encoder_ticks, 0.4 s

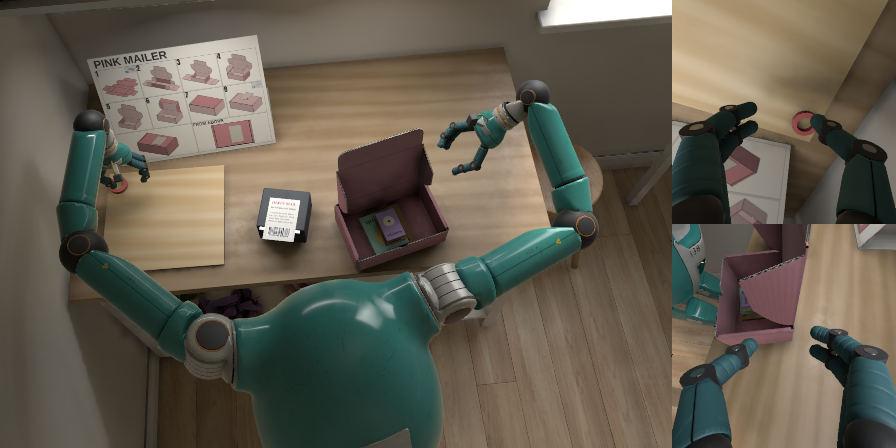R joints 24 88 26 91 131 -100 19, 415 -394 972, 0 70 -72, 100 1 0, 58, tips 0 -38 145, 12 37 147, -12 37 147. L joints 112 70 -78 61 99 -92 -70, 631 383 890, -1 -2 -100, -8 100 -2, 59, tips 0 38 146, 12 -37 147, -12 -37 147. Torso joints 365. Base. Camera -302 57 2286, 43 -9 -90, -27 -96 -3
2320,3053,2341,3086,3540,905,2260,58,0,-38,145,12,37,147,-12,37,147,3327,2850,1164,2737,3176,998,1256,59,0,38,146,12,-37,147,-12,-37,147,365,0,0,2048

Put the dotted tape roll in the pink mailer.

2319,3052,2343,3086,3541,905,2261,58,0,-38,145,12,37,147,-12,37,147,3342,2741,1163,2446,3146,980,1074,59,0,38,146,12,-37,147,-12,-38,147,365,0,0,2048
